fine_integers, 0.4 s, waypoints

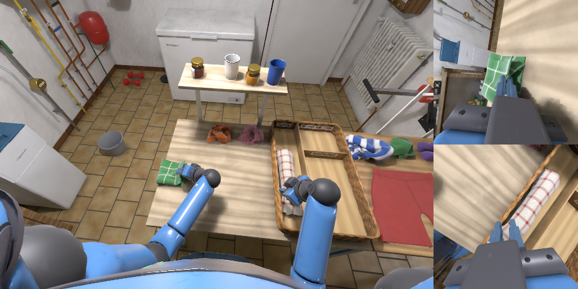R 411 -226 134, 40 14 -91, 72 -66 21, 18. L 496 218 30, 38 71 -60, 0 -65 -76, 3. Base. Head 6 54. Camera 103 7 818, 58 6 -81, 10 -99 0
41088,-22625,13376,27452,12767,6709,1810,49623,21793,2973,-22384,2021,-4381,263,0,0,0,1003,9460

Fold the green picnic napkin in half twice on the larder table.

41082,-22609,13382,27451,12767,6709,1810,49571,21844,2948,-22398,2030,-4376,1363,-8,-1,0,1003,9460
